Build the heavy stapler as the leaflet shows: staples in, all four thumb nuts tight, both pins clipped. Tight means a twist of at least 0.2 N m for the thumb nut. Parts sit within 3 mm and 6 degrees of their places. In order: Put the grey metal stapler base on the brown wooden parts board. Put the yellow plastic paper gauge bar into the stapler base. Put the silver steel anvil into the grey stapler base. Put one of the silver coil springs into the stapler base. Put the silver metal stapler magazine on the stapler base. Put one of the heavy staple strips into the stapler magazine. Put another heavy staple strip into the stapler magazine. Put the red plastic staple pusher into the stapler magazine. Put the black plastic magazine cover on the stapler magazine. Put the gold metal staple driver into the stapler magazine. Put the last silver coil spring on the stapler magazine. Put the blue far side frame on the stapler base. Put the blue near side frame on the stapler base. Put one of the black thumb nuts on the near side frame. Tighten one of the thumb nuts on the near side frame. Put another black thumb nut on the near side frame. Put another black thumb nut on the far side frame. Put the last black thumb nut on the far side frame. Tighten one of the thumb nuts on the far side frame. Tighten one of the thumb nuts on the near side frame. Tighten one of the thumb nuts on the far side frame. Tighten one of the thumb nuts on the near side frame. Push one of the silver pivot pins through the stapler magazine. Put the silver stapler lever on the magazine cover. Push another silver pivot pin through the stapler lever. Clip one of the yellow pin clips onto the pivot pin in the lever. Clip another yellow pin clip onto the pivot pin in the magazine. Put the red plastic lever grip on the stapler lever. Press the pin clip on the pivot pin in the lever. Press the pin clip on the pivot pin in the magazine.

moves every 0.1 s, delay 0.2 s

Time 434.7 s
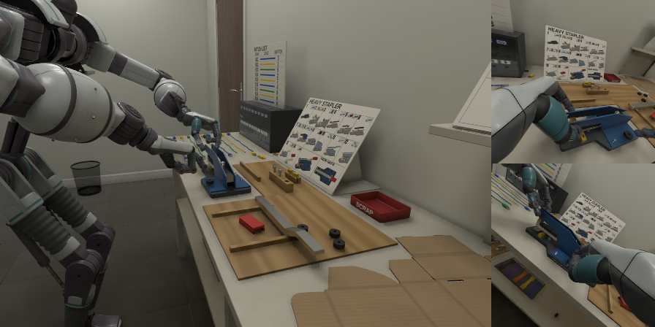C517 R458579472518598511584479550000t545597617i541637650m507550581e387486354 L470568537521571433405500470017t521468653i523416655m509446593e393517673

hold
R501501500
R501503500
R501507501
R501510501
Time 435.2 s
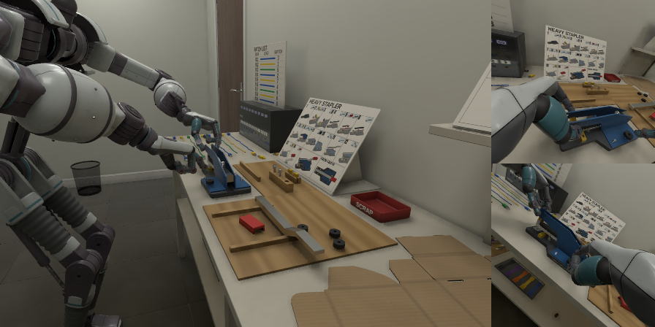C517 R458580472518598511584479550000t545596617i540636650m507550580e387486354 L470568537521571433405500470017t521468653i523416655m509446593e393517673

R502510501
R502509501
R502506500
R501505499
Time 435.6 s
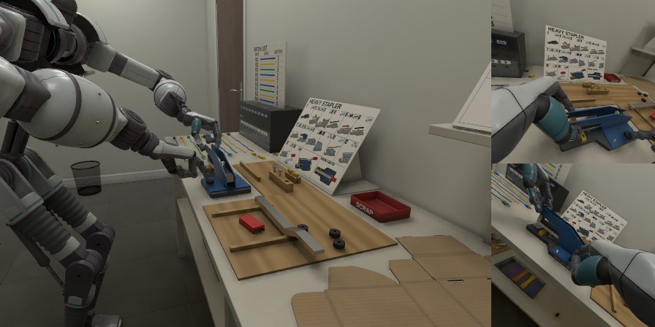C517 R459583472518598511584479550000t545596617i540636650m507550580e389487354 L470568537521571433405500470017t521468653i523416655m509446593e393517673

hold
hold
hold
R500501501i499500500
